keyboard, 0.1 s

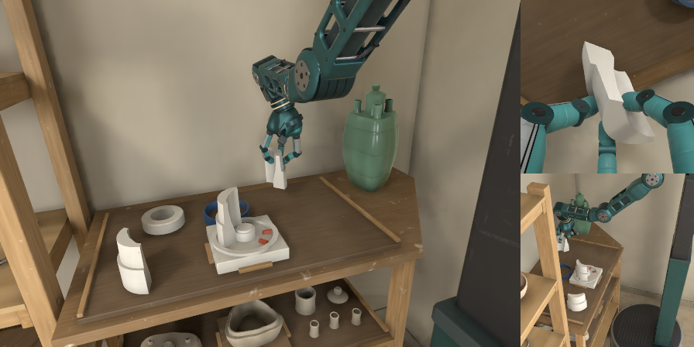R 39 318 899, -13 94 32, -77 -30 56, 22, tips 0 -17 151, 21 12 153, -14 8 150. Base. Camera 449, -2 38 93, 100 5 0

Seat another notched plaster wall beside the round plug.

> r7 x15 thumb 1 0 0 middle 1 1 0
